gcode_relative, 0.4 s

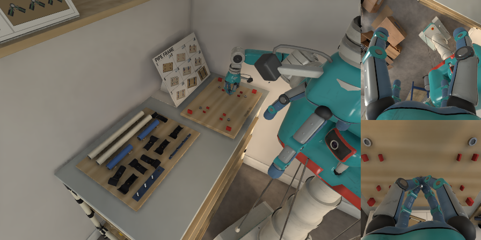R -73 -611 911, 0 0 -100, 93 -36 0, 1, tips 0 -6 123, 7 0 123, 0 8 123, -8 0 123. L 418 -16 1393, 0 0 -100, 0 -100 0, 126, tips 0 73 123, 73 0 123, 0 -73 123, -73 0 123. Base. Camera 665 43 1616, -38 -60 -70, -85 53 0

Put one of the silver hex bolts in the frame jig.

T1 G91 G1 X-110.7 Y2.2 Z-12.8 A-0.4 B-0.1 C-0.1 S0.0
T1 M100 (middle) -1.0 0.1 -0.3
